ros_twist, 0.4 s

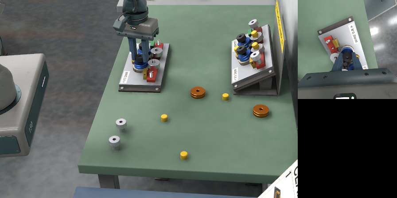R 447 202 59, 1 0 -100, -91 42 0, 25. Base. Camera 502 -984 790, -3 80 -60, 100 -2 -7

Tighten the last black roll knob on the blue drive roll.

twist: {linear: {x: 0.001, y: -0.002, z: 0.000}, angular: {x: 0.00, y: 0.00, z: 0.00}}
gripper: {position: 0.041}
cmd_vel: {linear: {x: 0.000, y: 0.000}, angular: {z: 0.000}}
